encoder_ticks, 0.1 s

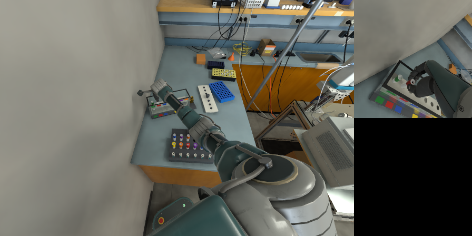R joints 41 17 -23 62 10 -60 26, 721 -214 119, 4 -3 -100, 98 -19 5, 6, tips 16 36 124, 24 58 125, 7 57 126, -10 43 56, -22 42 51. Torso joints 910. Base. Head -29 54. Camera 119 -39 742, 52 -28 -81, -48 -88 0
2513,2237,1782,2748,2156,1364,2346,6,16,36,124,24,58,125,7,57,126,-10,43,56,-22,42,51,910,0,0,2048,1723,2659

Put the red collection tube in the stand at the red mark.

2507,2231,1780,2724,2150,1393,2349,0,15,53,118,23,51,122,6,48,121,-10,43,56,-21,42,51,910,0,0,2048,1723,2659
